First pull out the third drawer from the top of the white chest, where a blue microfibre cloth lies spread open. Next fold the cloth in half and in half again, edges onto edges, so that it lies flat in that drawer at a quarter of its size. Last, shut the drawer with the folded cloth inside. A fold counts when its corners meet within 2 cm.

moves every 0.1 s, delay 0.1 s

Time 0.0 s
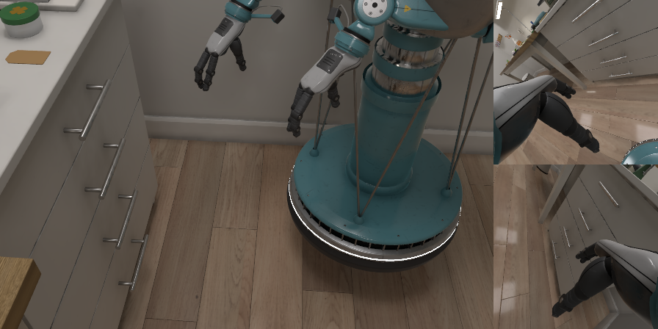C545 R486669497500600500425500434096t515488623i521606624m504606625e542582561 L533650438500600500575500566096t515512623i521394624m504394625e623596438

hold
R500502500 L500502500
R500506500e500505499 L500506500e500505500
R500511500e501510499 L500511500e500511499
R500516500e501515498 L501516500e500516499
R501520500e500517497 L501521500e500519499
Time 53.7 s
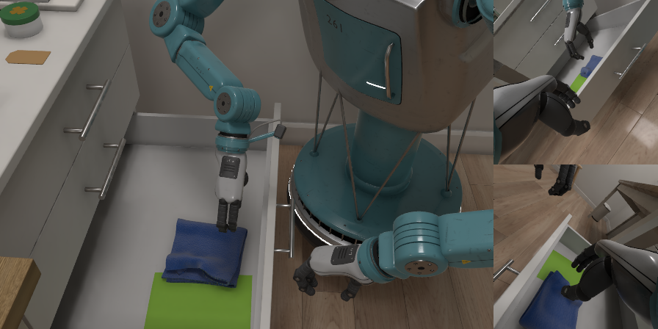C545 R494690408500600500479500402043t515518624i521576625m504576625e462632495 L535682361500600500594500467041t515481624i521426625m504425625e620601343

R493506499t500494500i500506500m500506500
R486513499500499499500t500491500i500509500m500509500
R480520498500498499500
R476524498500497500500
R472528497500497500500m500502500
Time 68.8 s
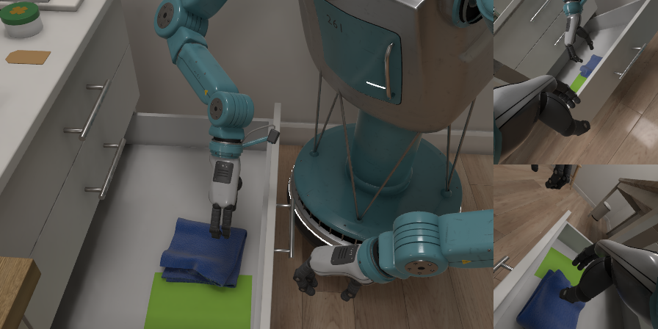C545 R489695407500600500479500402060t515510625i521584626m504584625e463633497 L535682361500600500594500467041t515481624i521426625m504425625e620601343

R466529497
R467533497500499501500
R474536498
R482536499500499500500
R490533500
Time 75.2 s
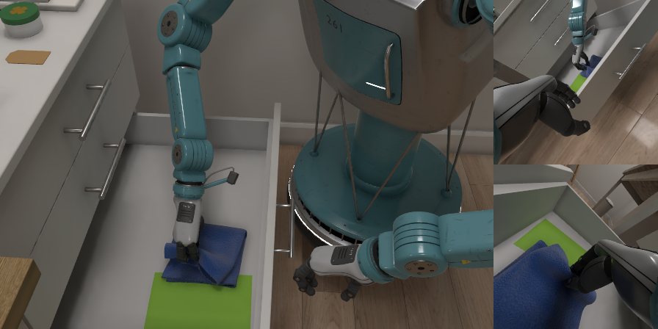C545 R471720407499600497482497402003t516533625i522551626m503551625e466636494 L535682361500600500594500467041t515481624i521426625m504425625e620601343

R501485508496500501500t503532487
R502488506
hold
R500499501
hold
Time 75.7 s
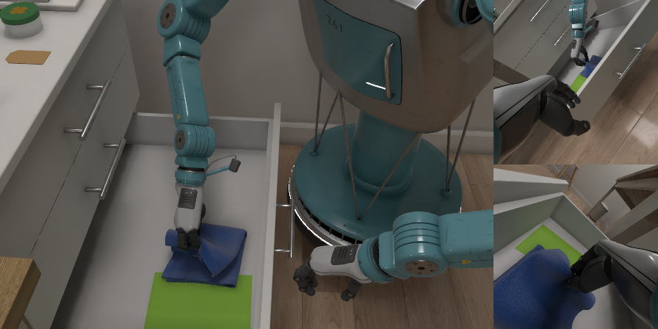C545 R471715409498600494482493402003t516533625i522551626m503551625e465635499 L535682361500600500594500467041t515481624i521426625m504425625e620601343

hold
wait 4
R501494505499500500500
R503488512498499500500
R504483520497499500500
R505481525
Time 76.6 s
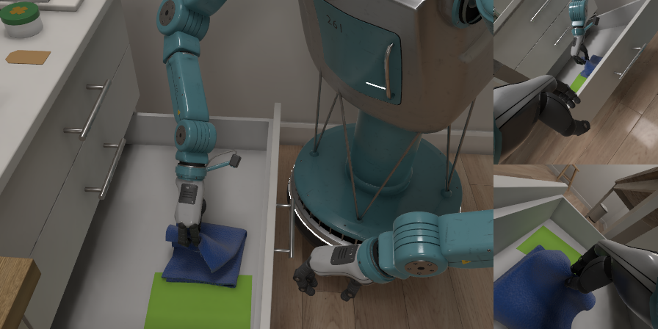C545 R472712412498600492483491402003t516533625i522551626m503551625e463634506 L535682361500600500594500467041t515481624i521426625m504425625e620601343

R506481530497499500500
R507484534497499500500
R508490537498500500500
R509495537498500500500
R509500538498500500500e507489534
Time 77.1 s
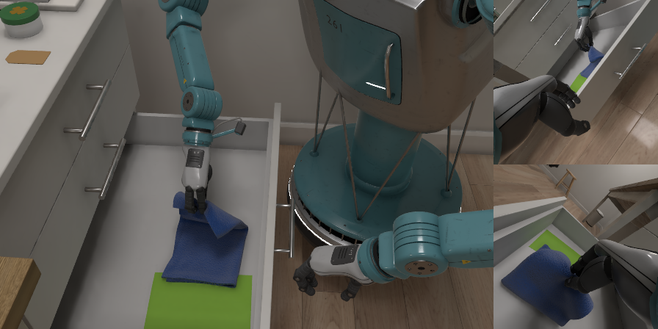C545 R475704429498599487483487402003t516533625i522551626m503551625e464629526 L535682361500600500594500467041t515481624i521426625m504425625e620601343

R509504538498500500500
R509509537
R508513536499500500500
R507518534
R507522532499500500500
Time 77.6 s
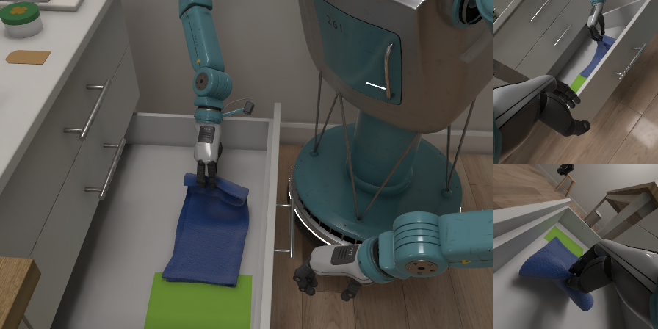C545 R479708449498599485483484403003t516533625i522551626m503551625e471625541 L535682361500600500594500467041t515481624i521426625m504425625e620601343

R507525529
R506527527
R505527523
R504525519
R503520514
